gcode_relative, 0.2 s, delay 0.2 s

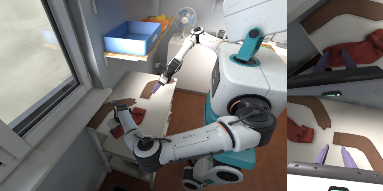R 468 -211 884, 47 0 -88, 1 -100 1, 50. L 605 132 800, 33 -18 -93, -49 -87 0, 51. Base. Camera 254 578 1545, 27 -70 -66, -94 -34 -2

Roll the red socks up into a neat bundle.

T2 G91 G1 X-0.2 Y0.5 Z0.9 A-0.1 B-0.2 C0.0 S40.7
